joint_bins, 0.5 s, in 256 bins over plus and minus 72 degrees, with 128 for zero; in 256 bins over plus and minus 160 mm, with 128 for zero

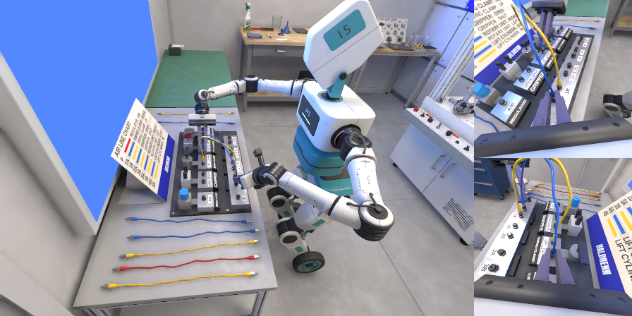R joints 84 28 -84 59 -55 68 -67, 600 -45 87, 1 71 -70, 100 -1 1, 13. L joints 86 74 -91 123 -81 42 -18, 458 165 88, 36 -62 -70, -87 -50 -1, 11. Torso joints 269. Base. Camera 587 862 816, -13 -75 -65, -99 12 6

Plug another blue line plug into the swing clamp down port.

127 127 124 125 131 126 124 16 125 127 126 126 126 125 126 0 127 128 128 128
